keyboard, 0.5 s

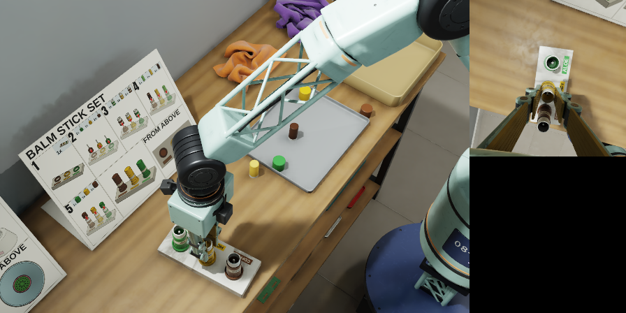R -58 1103 550, 0 100 0, 49 0 87, 31. Camera 1194, 0 81 58, 100 -1 0

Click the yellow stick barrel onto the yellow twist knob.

> f10 x31
